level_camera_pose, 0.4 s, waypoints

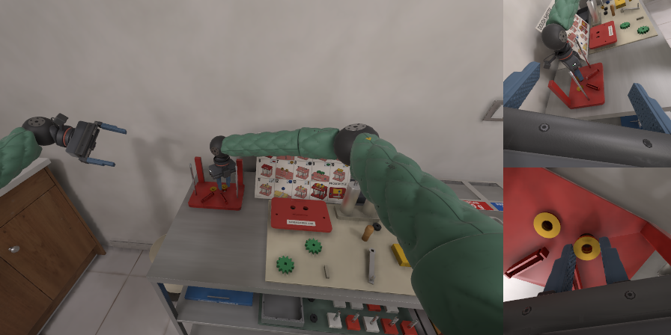R -124 653 756, 0 100 0, 84 0 54, 31. L -447 368 619, 95 31 8, -11 55 -83, 110. Base. Camera 1567, 0 59 81, 100 -1 0
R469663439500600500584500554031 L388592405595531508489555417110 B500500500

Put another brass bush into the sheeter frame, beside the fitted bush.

R469666439500600500584500554000
